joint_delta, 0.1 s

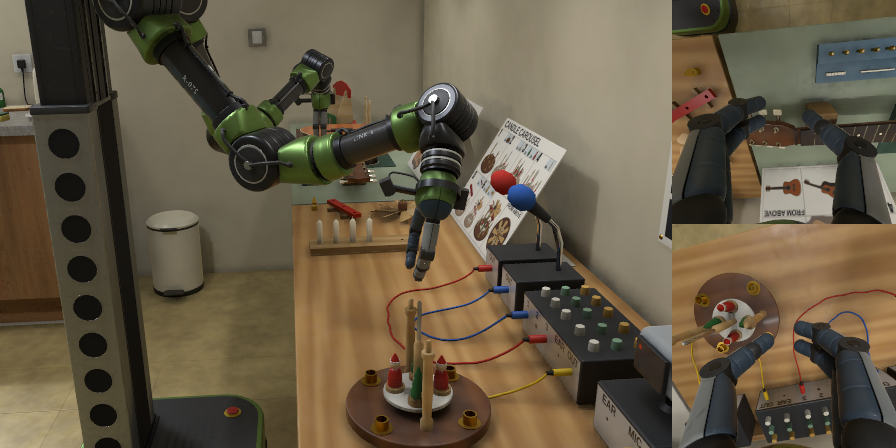R joints 30 37 76 -40 -101 -129, 538 -575 185, -19 5 -98, 12 99 3, 21, tips 0 -20 145, 12 19 146, -12 18 146. L joints 36 14 111 -27 -94 -145, 442 538 173, 0 0 -100, 17 99 0, 40, tips 0 29 146, 12 -28 147, -12 -28 147. Torso joints 626. Base. Camera 353 -1539 576, 6 95 -31, 100 -7 -2

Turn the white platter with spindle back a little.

R564519489524544530501t500501500i500500500m500501501 L500500500500500500501t500501500i500500501m500500501 B500500500
